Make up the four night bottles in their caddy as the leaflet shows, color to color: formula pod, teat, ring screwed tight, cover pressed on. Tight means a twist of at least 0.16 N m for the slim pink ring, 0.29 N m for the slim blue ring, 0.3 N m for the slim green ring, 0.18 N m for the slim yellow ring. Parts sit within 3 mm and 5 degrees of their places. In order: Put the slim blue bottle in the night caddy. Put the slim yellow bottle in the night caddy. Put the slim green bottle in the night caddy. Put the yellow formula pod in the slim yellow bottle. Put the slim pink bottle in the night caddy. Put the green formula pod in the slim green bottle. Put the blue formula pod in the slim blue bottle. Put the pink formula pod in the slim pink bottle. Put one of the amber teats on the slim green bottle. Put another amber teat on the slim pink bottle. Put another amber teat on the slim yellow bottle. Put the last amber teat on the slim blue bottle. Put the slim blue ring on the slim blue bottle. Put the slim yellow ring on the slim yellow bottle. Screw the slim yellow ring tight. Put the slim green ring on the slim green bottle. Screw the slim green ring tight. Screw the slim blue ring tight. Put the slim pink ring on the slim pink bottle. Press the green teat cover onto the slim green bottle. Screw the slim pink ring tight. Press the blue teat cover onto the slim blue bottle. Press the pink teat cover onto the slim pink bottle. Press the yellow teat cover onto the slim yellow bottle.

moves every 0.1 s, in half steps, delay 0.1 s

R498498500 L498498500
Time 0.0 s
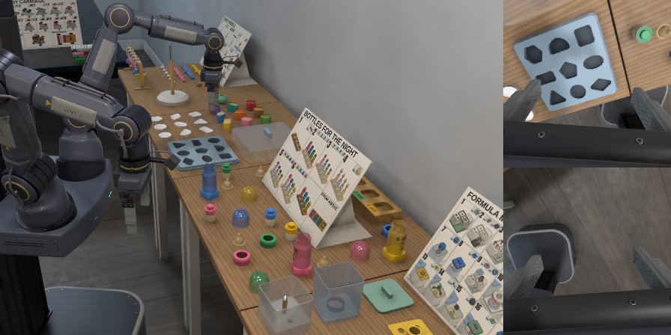C528 R440674514500600501495501400110e366598534 L470681710500600500494500400110e395604697

R498494500 L498494500
R498486500e502486500 L498486500e502486500
R498472500e502470500 L498472500e502470500
R498458500e502458500 L498458498e502458500
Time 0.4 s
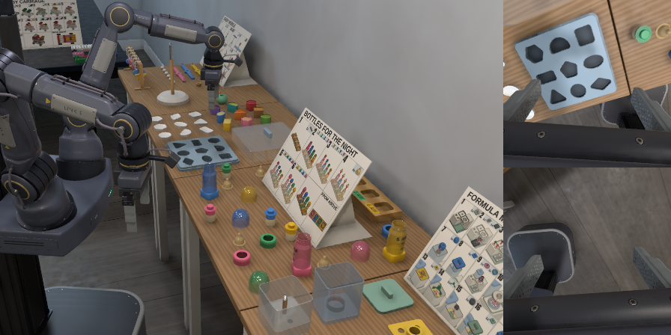C528 R440672514500600501495501400110e366597534 L470679711500600500494500400110e395603697

R498450500e500458500 L498450498e500458500
R498446500e500458500 L498444500e498456500
R498452498e500458500 L498452500e500458500
R498454500e500458500 L498454500e502458500
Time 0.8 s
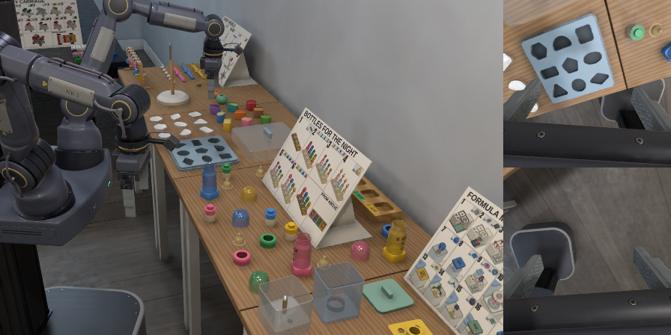C528 R440661514500600501494501400110e366588534 L470668710500600500494500400110e395594697

R498460500e502458500 L498458500e502460500
R498460500e502458500 L498458500e502458500
R498458500e502458500 L498458500e502458500
R498454500e500458500 L498454500e500458500
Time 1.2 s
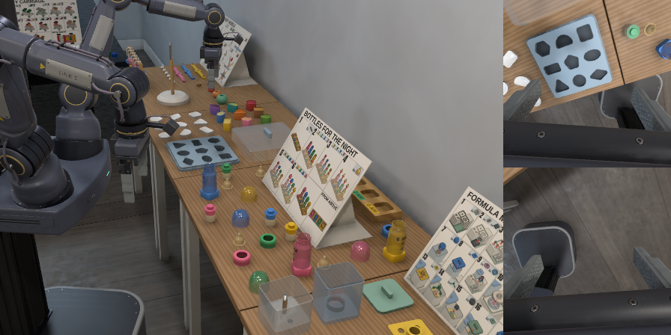C528 R440652514500600501495501400110e366579534 L470659710500600500494500400110e395585697

R498456500e500458500 L498456500e500458500
R496458500e500458500 L498458500e502458500
R498458500e502458500 L498458500e502458500
R498462500e502458500 L498462500e502458500
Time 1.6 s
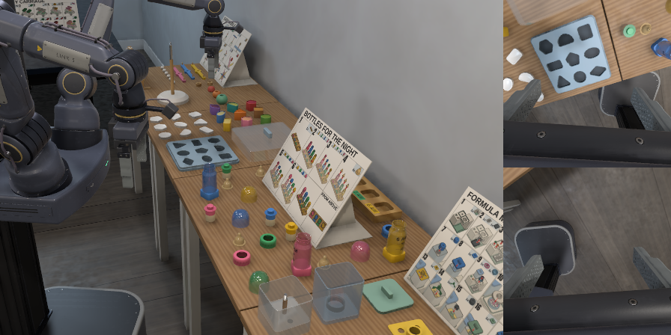C528 R440643514500600501495501400110e366570534 L470650710500600500494500400110e395576697

R498472500e504462498 L498472500e504462502
hold
hold
hold
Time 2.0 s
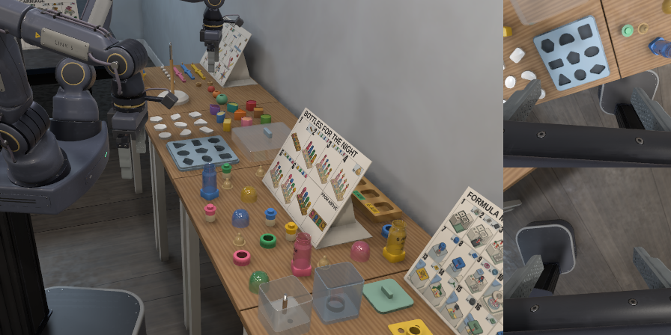C528 R440639514500600501494501400110e366563534 L470646710500600500494500400110e395568697

hold
hold
L496512482
L496528462500500500489
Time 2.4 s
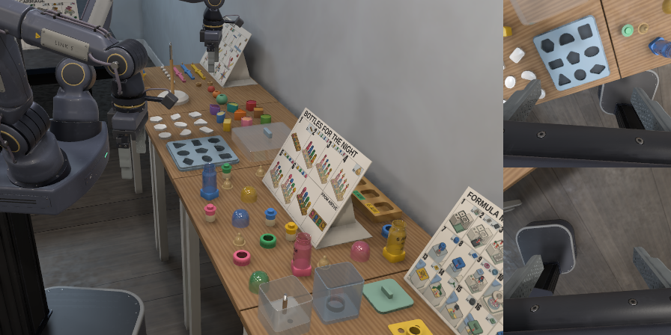C528 R440639514500600501495501400110e366563534 L470646710500600500494500400110e395569697

L494544442
L492558428500502500481
L493564420
L495566416500500498484
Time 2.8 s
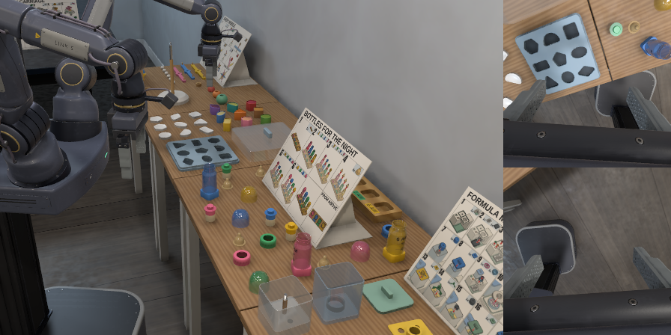C528 R440639514500600501494501400110e366563534 L469657697500600500493500400092e396569695

L495564416500500498500
L497564416500502500492
L501566415
L502570413
